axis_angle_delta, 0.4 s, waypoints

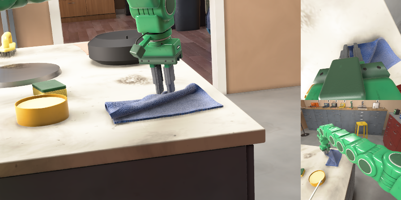R 616 716 766, 10 14 -99, 84 -54 1, 19. Camera 406 -462 1083, 14 95 -28, 98 -16 -7

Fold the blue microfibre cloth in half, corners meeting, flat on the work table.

position: 0.3 -0.3 0.0; rotation: -0.85 -0.32 -0.43 0.2; gripper: 0.3
